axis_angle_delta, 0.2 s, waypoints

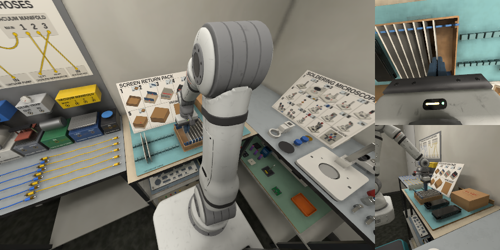R 436 -61 68, 0 0 -100, 0 100 0, 2. Base. Head -23 46. Camera -3 119 612, 64 -27 -72, -39 -92 0

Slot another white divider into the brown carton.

position: 0.0 0.0 -0.3; gripper: 0.0
